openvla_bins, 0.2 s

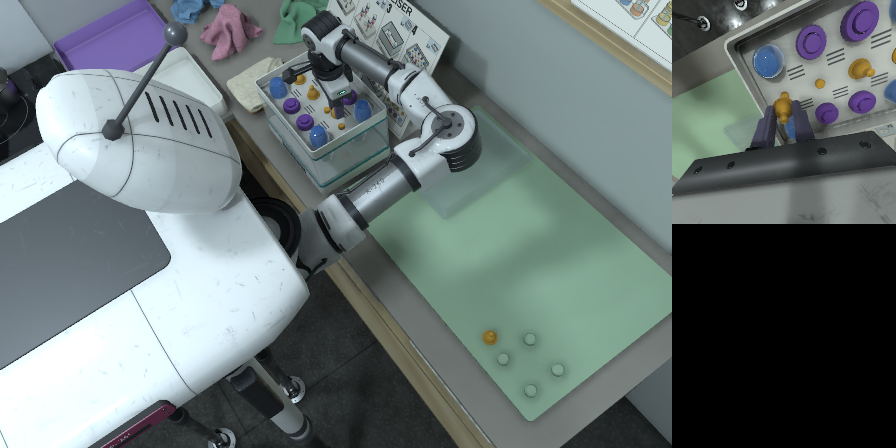R 1 -261 1350, 12 49 86, -42 -76 50, 23. Base. Camera 1261, -12 -49 -86

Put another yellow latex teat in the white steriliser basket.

113 107 148 128 128 128 0 128 128 128
